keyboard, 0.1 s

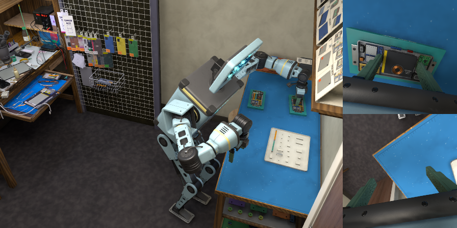R 338 1272 1188, 0 100 0, 61 0 79, 110. L 869 1436 1837, 0 100 0, 23 -1 97, 76. Base. Camera 2329, 0 65 76, 100 0 0

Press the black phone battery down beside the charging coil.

L> x37
